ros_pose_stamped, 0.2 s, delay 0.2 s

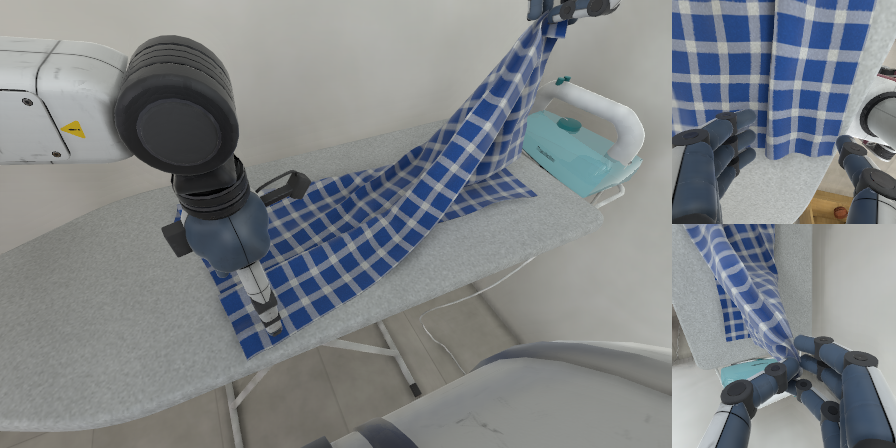R 525 -464 1145, 37 0 -93, 93 0 37, 0, tips 0 6 141, 23 19 145, 0 23 147, -23 0 143. L 447 -9 923, 2 1 -100, -98 -19 -2, 85, tips 0 65 146, 23 -37 147, 0 -37 147, -23 -37 147. Camera 216 -30 1263, 61 -26 -75, -38 -92 0
right_pose: {position: {x: 0.5246, y: -0.4637, z: 1.1448}, orientation: {x: 0.695, y: 0.694, z: 0.134, w: 0.136}}
right_gripper: {position: 0.0000}
right_thumb: {thumb_x: 0.0000, thumb_y: 0.0062, thumb_z: 0.1406}
right_index: {index_x: 0.0230, index_y: 0.0189, index_z: 0.1447}
right_middle: {middle_x: 0.0000, middle_y: 0.0233, middle_z: 0.1467}
right_ring: {ring_x: -0.0230, ring_y: -0.0003, ring_z: 0.1430}
left_pose: {position: {x: 0.4473, y: -0.0089, z: 0.9231}, orientation: {x: -0.771, y: 0.637, z: -0.004, w: 0.008}}
left_gripper: {position: 0.0850}
left_thumb: {thumb_x: 0.0000, thumb_y: 0.0654, thumb_z: 0.1458}
left_index: {index_x: 0.0230, index_y: -0.0368, index_z: 0.1466}
left_middle: {middle_x: 0.0000, middle_y: -0.0373, middle_z: 0.1467}
left_ring: {ring_x: -0.0230, ring_y: -0.0372, ring_z: 0.1466}

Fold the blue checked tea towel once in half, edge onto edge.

right_pose: {position: {x: 0.5246, y: -0.4635, z: 1.1450}, orientation: {x: 0.695, y: 0.694, z: 0.134, w: 0.136}}
right_thumb: {thumb_x: 0.0000, thumb_y: 0.0128, thumb_z: 0.1367}
right_index: {index_x: 0.0230, index_y: 0.0186, index_z: 0.1447}
right_middle: {middle_x: 0.0000, middle_y: 0.0127, middle_z: 0.1442}
right_ring: {ring_x: -0.0230, ring_y: -0.0004, ring_z: 0.1430}
left_pose: {position: {x: 0.4414, y: -0.0143, z: 0.9225}, orientation: {x: -0.776, y: 0.630, z: -0.005, w: 0.004}}
left_gripper: {position: 0.0602}
left_thumb: {thumb_x: 0.0000, thumb_y: 0.0400, thumb_z: 0.1446}
left_index: {index_x: 0.0230, index_y: -0.0365, index_z: 0.1466}
left_middle: {middle_x: 0.0000, middle_y: -0.0368, middle_z: 0.1467}
left_ring: {ring_x: -0.0230, ring_y: -0.0369, ring_z: 0.1466}
